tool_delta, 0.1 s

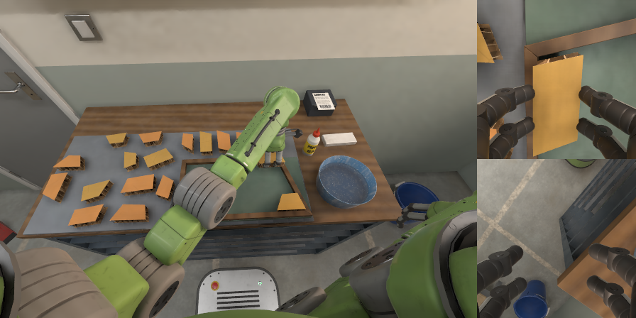R 516 595 149, 0 100 0, -69 0 72, 64, tips 18 -40 147, 18 40 147, -18 40 147, -18 -40 146. L 110 604 412, 0 100 0, 7 0 -100, 41, tips 18 28 146, 18 -29 146, -18 -30 146, -18 29 147. Base. Head -3 56. Camera 703, 0 83 56, 100 0 0

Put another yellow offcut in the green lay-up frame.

R500500500500500500501t500500500i500500500m500500500r500500499 L498500501500500500485t500491498i500514496m500514497r500486496 B500500500
